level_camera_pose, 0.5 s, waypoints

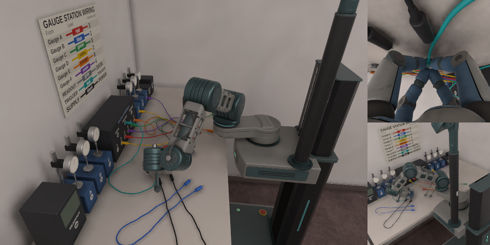R -104 675 798, -5 67 74, -74 -53 42, 9, tips 0 -17 155, 17 0 155, 0 11 154, -7 0 154. Base. Camera 1566, 0 52 85, 100 0 0
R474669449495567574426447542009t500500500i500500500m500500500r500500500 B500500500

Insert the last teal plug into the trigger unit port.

R469656469495567574426447542000t500503499i494500497m500494497r505500497
